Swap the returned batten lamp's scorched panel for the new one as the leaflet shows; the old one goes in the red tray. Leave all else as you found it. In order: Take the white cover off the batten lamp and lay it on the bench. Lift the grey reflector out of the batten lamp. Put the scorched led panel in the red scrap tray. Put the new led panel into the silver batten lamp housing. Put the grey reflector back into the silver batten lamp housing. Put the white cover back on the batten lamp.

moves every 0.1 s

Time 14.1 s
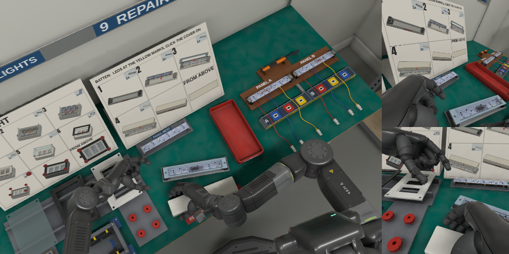C566 R492791310444580477459498591065t514506625i521586626m504587625r487587622l473586609e598758338 L468773330579562503504500400043t515493624i515413625m506456574r490460566l479461559e438732228

R501481500500500499500t501501500
R502476503500500498500
R504476507501501495500t500501500i500498500m500497500r500497500l499497500
R508483516503504491500t500504500i500496500m500495500r500495500l499495500
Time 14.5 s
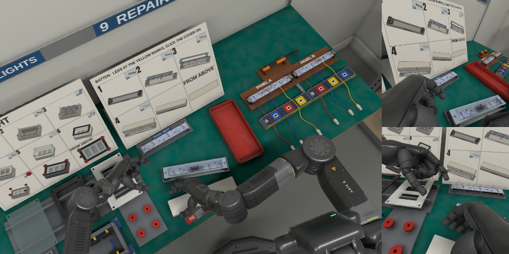C566 R493783312448583478460499592062t515507625i521585626m504585626r487585622l473584609e597752339 L468773330579562503504500400043t515493624i515413625m506456574r490460566l479461559e438732228

R512491524504506486500i500496500m500495500r500495500
R514497530505507483500t500504500i500496500m500495500r500496500
R514499531505507482500t500504500i500497500m500497500
R514500532505507481500t500504500
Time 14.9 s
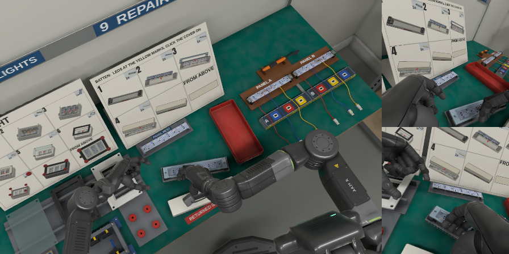C566 R499783324466593488469501595052t515512625i521580626m504580626r487580622l472582609e595743340 L468773330579562503504500400043t515493624i515413625m506456574r490460566l479461559e438732228

R514500532505507481500t500506499i500496499m500498499
R514501532506507481500t500501500i500499500m500500499
R514501532506507482500
R512501528505506484500m500501500
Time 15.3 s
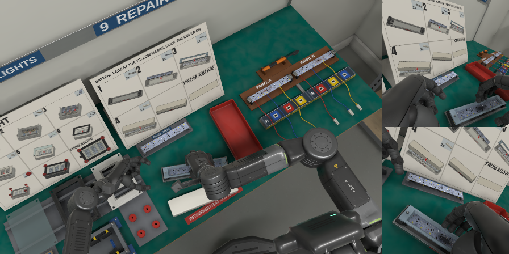C566 R505784337490599497478501598049t515514625i521579625m504579625r487580622l472582609e592735338 L468773330579562503504500400043t515493624i515413625m506456574r490460566l479461559e438732228

R511500523504505487500m500500501
R507499513502503492500
hold
hold
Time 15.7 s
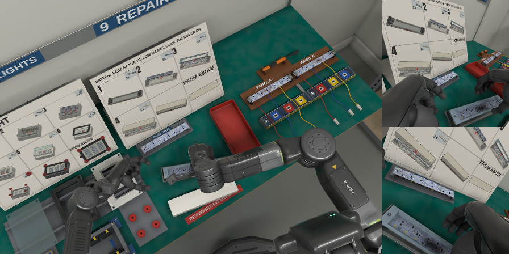C566 R507784342500600499482501598050t515514625i521579626m504579626r487580622l472582609e589733337 L468773330579562503504500400043t515493624i515413625m506456574r490460566l479461559e438732228

R501499499501500500500
hold
hold
Lt499504501i499495501
Lt499511500i499488500
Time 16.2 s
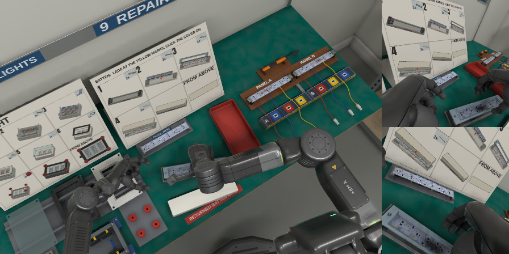C566 R507784342500600500482500598050t515514625i521579626m504579626r487580622l472582609e589733337 L468773330579562503504500400045t515494625i515411626m506456574r490460566l479461559e438732228

Lt500516499i500484498
Lt501514498i501488498
hold
Lt500503499
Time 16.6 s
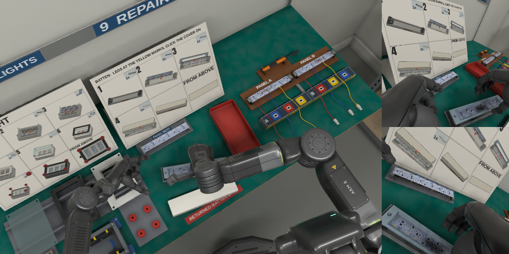C566 R507784342500600500482500598050t515514625i521579626m504579626r487580622l472582609e589733337 L468773330579562503504500400070t515511623i515395624m506456574r490460566l479461559e438732228

hold
hold
R501504500e497507499 Lt500490501i500505501
R501509500 Lt500485501i500510501
R500513500 Lt500485498i500512501
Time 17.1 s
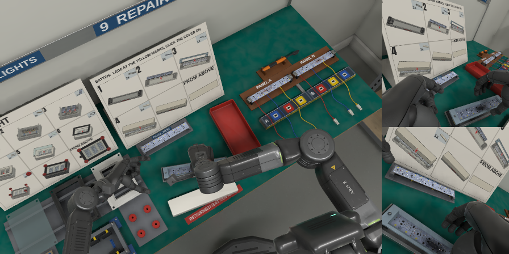C566 R507786342500600500482500598050t515514625i521579626m504579626r487580622l472582609e589735337 L468773330579562503504500400059t515502624i516401625m506456574r490460566l479461559e438732228

R500513500500501500500 Lt500491496i500513494
R501511499 Lt499495495i499506498
R501508499 Lt500498499i500503499
Lt500495501i500506499m500500499r500499499l500500499
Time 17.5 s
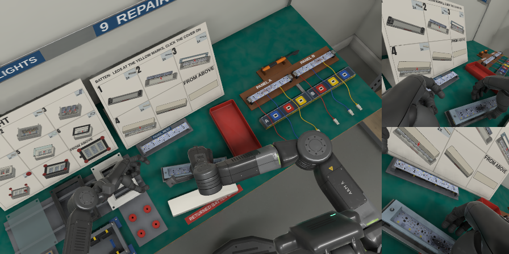C566 R507791342500600500483500599050t515514625i521579626m504579626r487580622l472582609e589737337 L468773330579562503504500400044t515493620i515412623m506456574r490460566l479461559e438732228

Lt504501499i500501497m501500500r500499500l500501500
R501499499 Lt502501498i500499497m500500501
Rt500506500i500494500m500494500r500494500l500494500 Lt498502498m500500501l500500501
Rt500511500i500489500m500488500r500489500l500488500 Lt497501499
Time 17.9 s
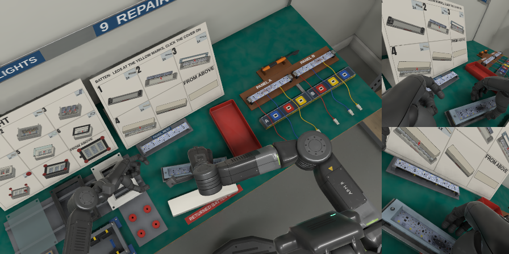C566 R507791342500600500483500599047t515515625i521578626m504578626r487579622l472580609e589737337 L468773330579562503504500400042t517492619i515414619m506456575r491459566l479461559e438732228

Rt500512500i500488500m500488500r500488500l500488500
Rt500503499i500498499m500499499r500493500l501494500
Rt500507498i500499499m500500499r500499500
Rt501512497i500497499m500499499r500498499
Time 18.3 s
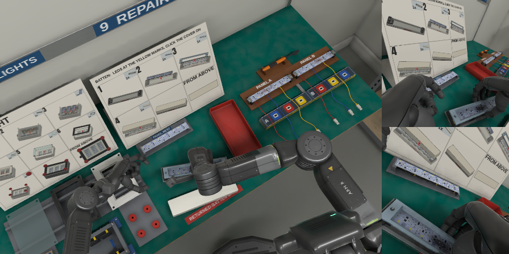C566 R507791342500600500483500599035t515521624i521571625m504571625r487570622l473569609e589737337 L468773330579562503504500400043t515493618i515414619m506456575r490459566l479461560e438732228

Rt501512498i500495499m500497499
Ri500494499m500496499l500498500
Rt501511498r501498499
hold
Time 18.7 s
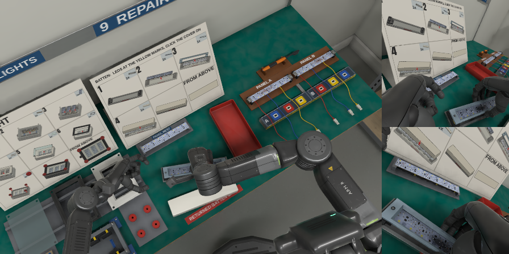C566 R507791342500600500483500598034t515522624i521570625m504571625r488571621l473567609e589737337 L468773330579562503504500400043t515493618i515414619m506456575r490459566l479461560e438732228

hold
R501496500r500499500 Lt500495493i500506492
R501492500 Lt501489488i501511488
R501486500 L501498499t501488490i501511491
R503481500 Lt500496498i499499500
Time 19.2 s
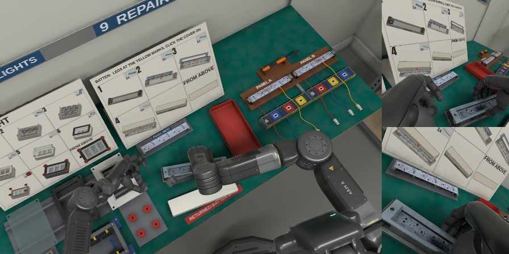C566 R507789343500600500483500599033t515522624i521571625m504571625r488571622l473567609e589736337 L468773330579562503504500400027t516483608i516425609m506456575r490459566l479461560e438732228

R509475502499499503500 Lt501496498i501504498m500500498r500500499l500500499
R519473506498498506500 Lt501499498i501501498m500500499r500501500l501500500
R535475513497497510500 L503498500500500501500m500500501
R548479519496496514500e568505522 L506499501500500503500i500501500m500500501
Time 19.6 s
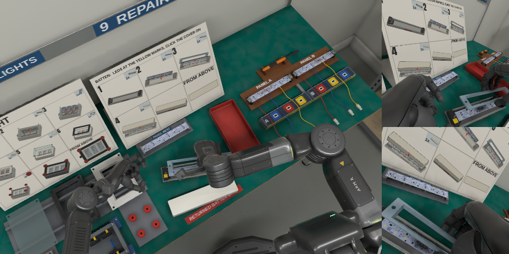C566 R513780345493600498480501598033t516522624i521571625m504571625r488571622l473567609e599732341 L468773330578562503504500400024t517480606i517426607m506456574r491460566l479461560e438732228

R555481522494495517500 L514502503499499508500t500499500i500504499m500500499r499500499l500500499
R556482522494495517500 L523506505498498514500t500496500i500506499m500500497r500500497l500500498
R555483522494495517500 L531509507498498519500t500499500i500501500m500500501r500499500l499500500
R554483521495495517500 L535510509498497522500i500500501m500500501r500500501l500500501
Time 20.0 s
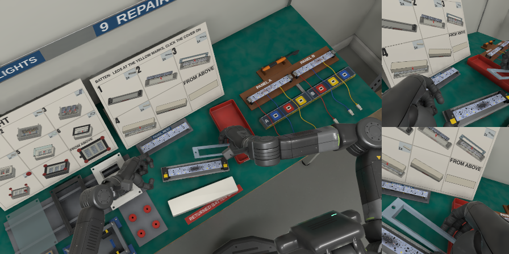C566 R534772354471595489473503596033t516522624i521571625m504571625r488571622l473567609e633737346 L475776332567574503506498400019t517478606i517430607m506456573r490460565l479461558e437732229

R553484521495495516500 L536510510498497522500t500500501i500498501
R553484521495495516500 L536511510498497523500
R555484523494495517500 L537512511498496524500
R556483523494495517500 L538512512498496525500e501537553
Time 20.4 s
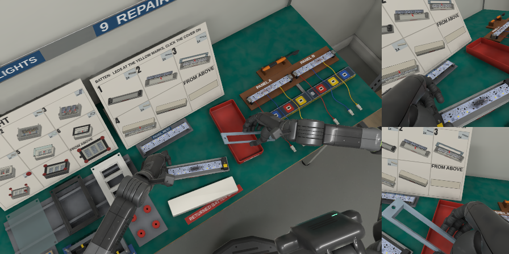C566 R553766362452585480466503594033t516522624i521571625m504571625r488571622l473567609e662743338 L489781336542591502510497401020t517478607i517429608m506456574r490460566l479461560e436742240

R556483523494495517500 L538512512498496525500t500500499e508538565
R556484523494495517500t499511498m501497499 L538512512498496525500
R551485521495495516500 L535511511498496522500
R543487518496496514500 L530509509499497519500
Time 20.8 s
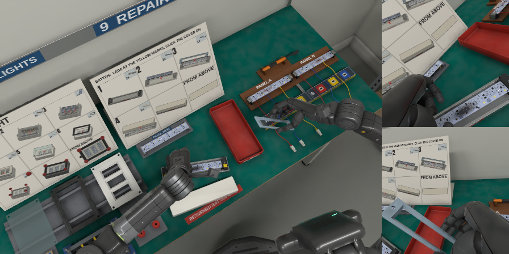C566 R574760371436571470460502591033t515522624i521571625m504571625r488571622l473567609e682747325 L502787341511599501516499401020t517477606i517429608m506456574r490460566l479461560e441756266

R528491511498497509500 L519506505499498513500
R512495504499499504500
hold
hold
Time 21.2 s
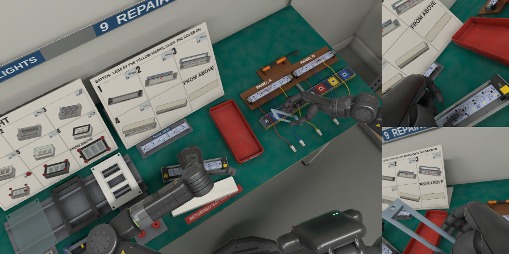C566 R581757374431564467457500590033t515522624i521571625m504571625r488571622l473567609e685748321 L507788342500600500518500402020t517477606i517429608m506456574r490460566l479461560e446760276

hold
hold
hold
R500500498
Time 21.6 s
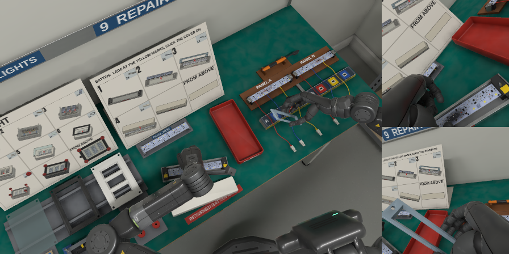C566 R581757374431564467457500591033t515522624i521571625m504571625r488571622l473567609e685748321 L506788342500600500518500402020t517477606i517429608m506456574r490460566l479461560e446760276

R499500498 L499500499
hold
hold
hold
L500504499
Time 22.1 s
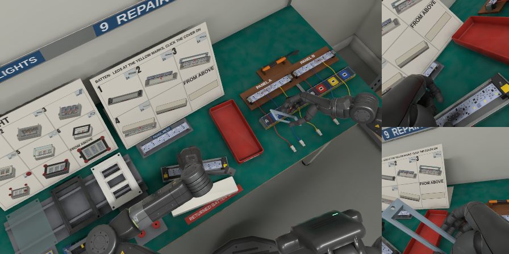C566 R581758374431564467457500591033t515522624i521571625m504571625r488571622l473567609e685749321 L506789342500600500518500402020t517477606i517429608m506456574r490460566l479461560e446760276

L500509499
Rt501511498r500498499 L500514499
L499514499
L500512499
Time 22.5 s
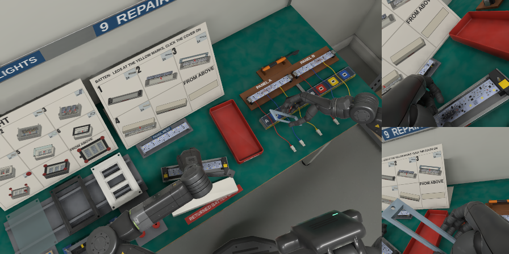C566 R581758374431564467457500591033t515522624i521571625m504571625r488571621l473567609e685749321 L506793342500600500518500402020t517477606i517429608m506456574r490460566l479461560e446762274

L500509499
hold
L500501499
hold
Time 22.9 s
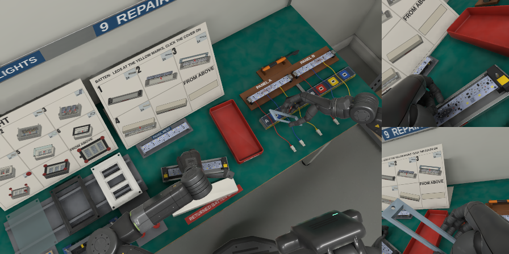C566 R581758374431564467457500591033t516522624i521571625m504571625r488570621l473567609e685749321 L506796342500600500518500402020t517477606i517429608m506456574r490460566l479461560e446763274

Lt500496500i500505500
hold
Lt501496500i501505500
Li501505500
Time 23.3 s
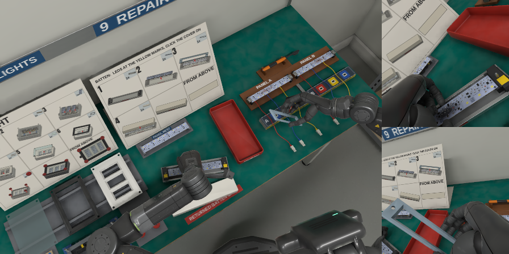C566 R581758374431564467457500591033t516522624i521571625m504571625r488570621l473567609e685749321 L506796342500600500518500402013t517473606i518434608m506456574r490460566l479461560e446763274

Lt501498500i501505500
Lt500498500i500505500
Li499500500
Lt500499499i500502498
Lt500498499i501504498m500500497r500500497l500500498
hold
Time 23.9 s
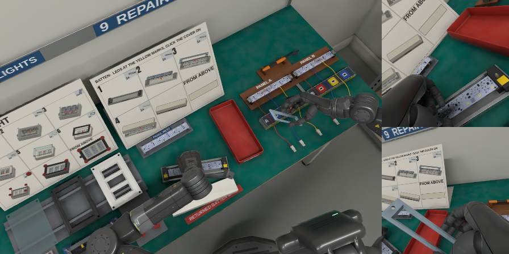C566 R581758374431564467457500591033t516522624i521571625m504571625r488570621l473567609e685749321 L506796342500600500518500402010t518472606i518437607m506456572r490460564l479461558e446763274

Lt500497499i501505499m500500497r500500497l501500497
Lm500500497r500500497
Lm500500497r500500497l501499498
R500499499 Lm500500497l500500498
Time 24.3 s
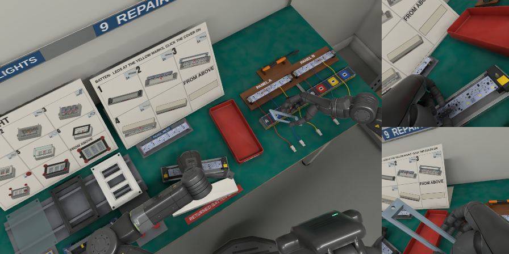C566 R581758374431564467457500591033t516522624i521571625m504571625r488570621l473567609e685749321 L506796342500600500518500402010t518471607i518437608m506456568r490460561l479460555e446763274

hold
Lm500500498r500499498l500499498
L500497499
L500493499
L500487500r499498499
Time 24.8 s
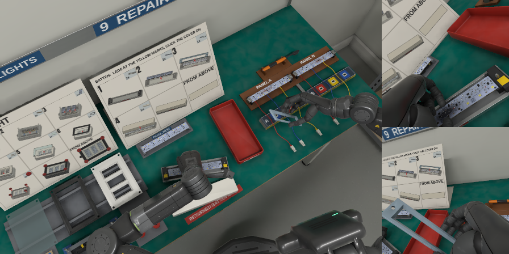C566 R581758374431564467457500591033t516522624i521571625m504571625r488570621l473567609e685749321 L506795342500600500518500402010t518471607i518437608m506456566r490459559l479459553e446762274

L501481500500501500500
L504477503500504500500
L509476508500508500500
L519482518500515500500
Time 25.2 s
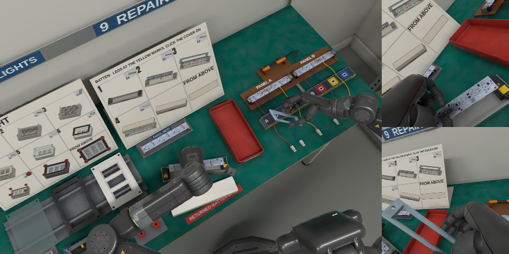C566 R581757373431564467457500591033t516522624i521571625m504571625r488570621l473567609e685749321 L508787344500600500513500401010t518471607i518437608m506456566r490458558l479459553e446760277

L529490527500523500500
L536496534500529500500
L538498536501531500500e521500532
L539499537501531500500
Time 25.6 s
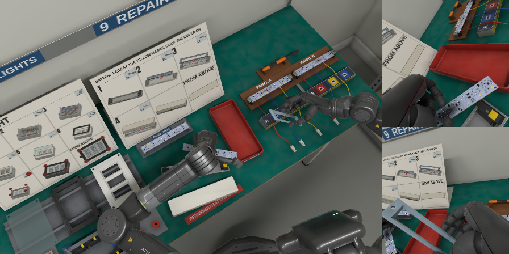C566 R581758374431565467457500591033t516522624i521571625m504571625r488570621l473567609e685749321 L520785356499600499478499403010t518471607i518437608m506456566r490458558l479459553e453760289

L540499537501532500500
L539500537501532499500
L539499536501531499500
L534499533501528499500
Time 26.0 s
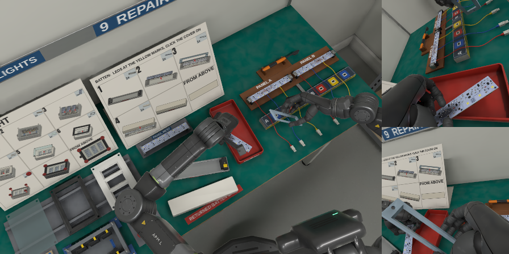C566 R581758374431565467457500591033t516522624i521571625m504571625r488570621l473567609e685748321 L536785371499600499439499421010t518471607i518436608m506456566r490458558l479459553e465760302

L529499527501524499500
L517500516501514499500
hold
L500499499501501500500
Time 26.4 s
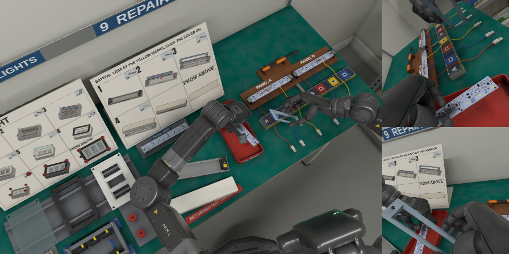C566 R581758374431564467457500590033t516522624i521571625m504571625r488570621l473567609e685748321 L544785379500600500423500436010t518471607i518436608m506456566r490458558l479459553e474759310

L499499498
hold
hold
L499505500
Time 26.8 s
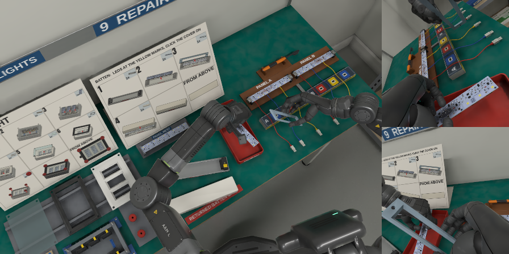C566 R581758374431564467457500591033t516522624i521571625m504571625r488570621l473567609e685748321 L544785378500600500423500436010t518471607i518436608m506456566r490458558l479459553e474759310

L499511499
R499499499500499500500 L498515499
L499515499
L499514499
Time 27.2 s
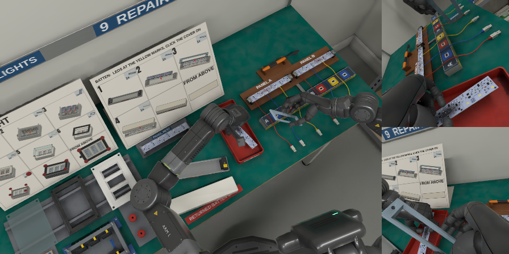C566 R581758374431564467457500590033t516522624i521571625m504571625r488570621l473567609e685749321 L544791379500600500423500436010t518471607i518436608m506456566r490458558l479459553e474762308

Rt499511498m499497500r500499500 L499512499
L499509499
L499507499t500498499i501504499
Lt500499500i500501500
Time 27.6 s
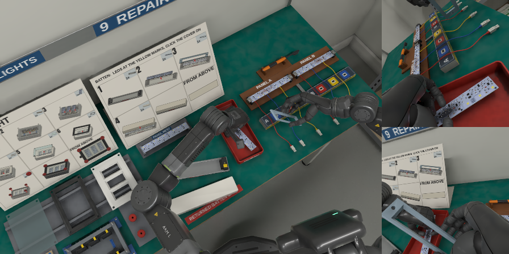C566 R581758374431564467457500590033t515522624i521571625m503571626r487571621l473567609e685749321 L543795379500600500423500436010t518471607i518437609m506456566r490458558l479459553e474764308

Lt500501500i500499500
L500499499t500502500i500498500
Lt500503500i500497500
Li499496500m500500501r500500501l500500501
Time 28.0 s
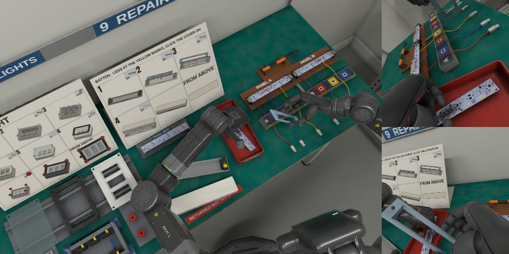C566 R581758374431564467457500590033t515522624i521571625m503571626r487571621l473567609e685749321 L543795379500600500423500436013t518473607i518434608m506456566r490458559l478459554e474764308

Li499496500
Li499495500
Lt500502500
Li500496500
Lt500503500i500496500
Lt499504501i499495501
Lt499504501
hold
L499498499t499505501i500495502
L499494499i500494502
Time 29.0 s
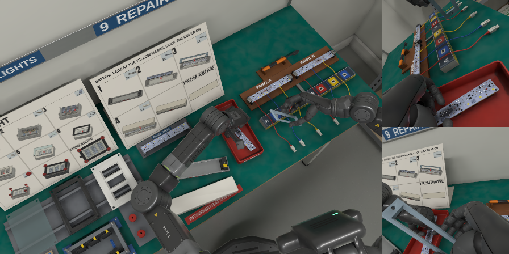C566 R581758374431564467457500590033t515522624i521571625m503571626r487571621l473567609e685749321 L543795378500600500423500436013t517473606i517432608m506456567r490458559l478459554e474764308

L499487499
L499480499t499505501
L494477498500497500500t500501500i500503499m500500507r500502506l501502505
L486479497500491500500t501495498i501508497m500500505r500501504l501501503e490487497
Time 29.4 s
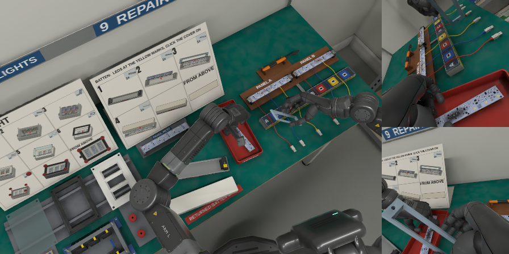C566 R581758374431564467457500590033t515522624i521571625m503571626r487571621l473567609e685749321 L542788378500600500425500434018t517476607i517430608m506457571r490459563l479461557e473762308

L472484496500482500500t501498500i500503499m500500506r500501505l500501504
L459492494500474500500t500498499i500501499m500500502l500500502
R499499498 L451498493500469500500t499500500
L447501493500466500500t500502500i500498500
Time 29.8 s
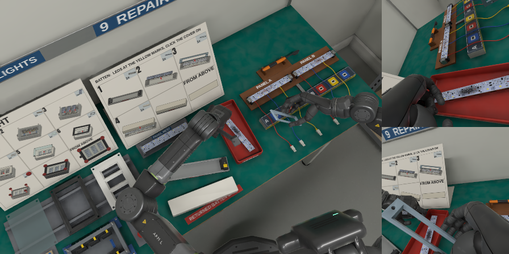C566 R581758373431564467457500590033t515522624i521571625m503571626r487571621l473567609e685748321 L526786376500600500452500412014t517473606i518433607m506457574r490460566l478461559e464759302

L446500493500466500500t500504501i499496501
L447501493500466500500t500504501i499495501
L447501493499466500500
L447501493499465500500t500501500i500499500
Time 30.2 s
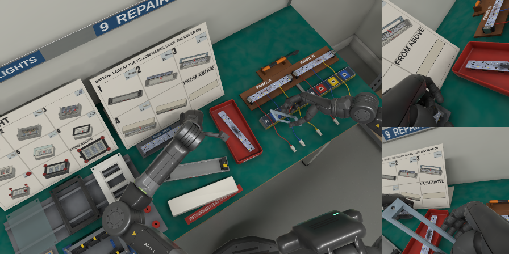C566 R581758373431564467457500590033t515522624i521571625m503571626r487571621l473567609e685748321 L505786374500600500497500400020t517478607i517428608m506457574r490460566l478461559e455759292

L447500493500466501500e487495485
L447501492500465501500e488495486
L451501493500468501500
L458500494500472500500
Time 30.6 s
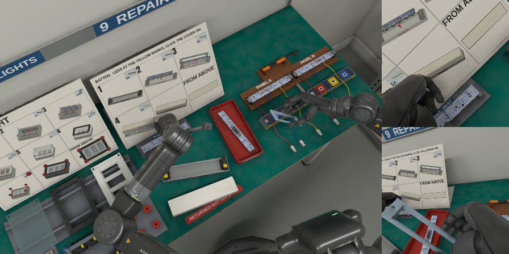C566 R581758373431564467457500590033t515522624i521571625m503571626r487571621l473567609e685749321 L485787371500600500541500409020t517478607i517428608m506457574r490460566l478461559e451758286

Rt501511498m501496498 L470500496500481500500
L485499497500490500500
L496499498
hold
hold
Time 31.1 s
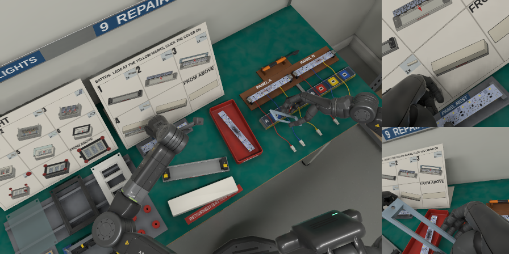C566 R581758373431564467457500590033t515522624i521571625m504571625r487571621l473567609e685749321 L479787371500600500553500415020t517478607i517428608m506457574r490460566l478461559e450758285

L500505499
L500511499
L500516499
L500516499500499501500
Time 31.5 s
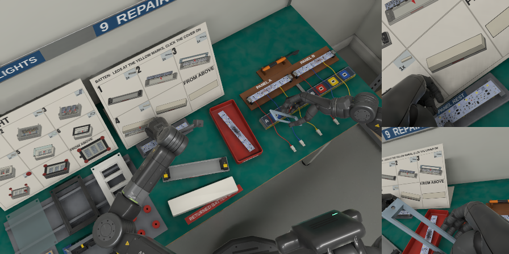C566 R581758373431564467457500590033t515522624i521571625m504571625r487571621l473567609e685749321 L479792371500600500553500415020t517478607i517428608m506457574r490460566l478461559e450759284

L500514499
L501510499
L501505499
hold
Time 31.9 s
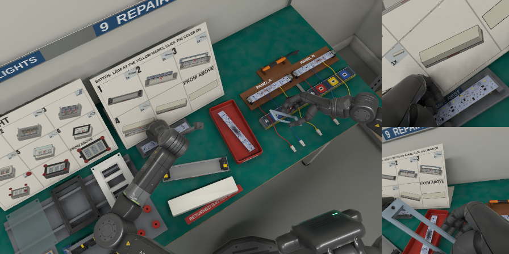C566 R581758373431564467457500590033t515522624i521571625m504571625r487571621l473567609e685749321 L479796370499600500553500415020t517478607i517428608m506457574r490460566l478461559e450761284

hold
Lt500497500i500503500
Lt500495500i500505500
Li500505500
Li500505500
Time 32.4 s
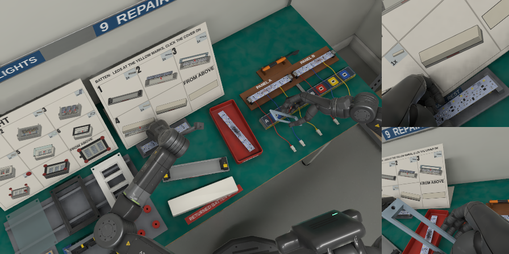C566 R581758373431564467457500590033t515522624i521571625m504571625r487571621l473567609e685749321 L480796370499600500553500415014t517474607i517433608m506457574r490460566l478461559e450761284

Li500505500
Lt501498500i501505500
Lt500497500i500501500
Lt500500499i500502499
Lt500498498i501504498m500500497r500500497l501500498
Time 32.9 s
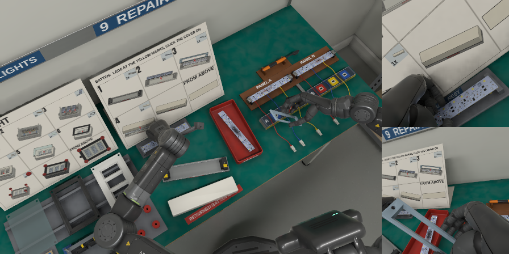C566 R581758373431564467457500590033t515522624i521571625m504571625r487571621l473567609e685749321 L480795370499600500553500415011t517472607i518436608m506457574r490460566l478461559e450761284

hold
Lt501496499i501504499m500500497r500500497l501500497
Lt500497499m500500497r500500497
Lm500500497l500500498
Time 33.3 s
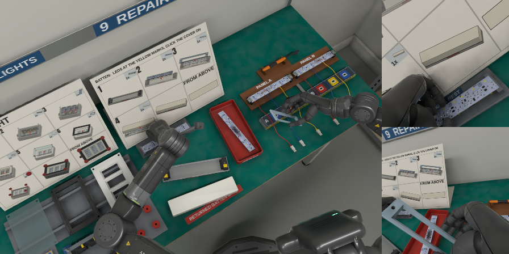C566 R581758373431564467457500590033t515522624i521571625m504571625r487571621l473567609e685749321 L480795370499600500553500415009t518471606i518437608m506456570r490460562l479461556e450761284

Lm500500497r500499497l500500498
hold
Li500504498m500499498l500499498
Rt499511498m500497500 L499498499
L499495499
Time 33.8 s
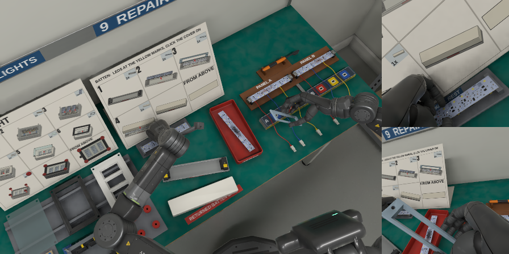C566 R581758373431564467457500590033t515522624i521571625m504571625r487571621l473567609e685749321 L480795370499600500553500415009t517470606i518437608m506456566r490459559l478460553e450761284

L499489500r500499499
L500482500
L502478498500503500500
L504478496500509500500
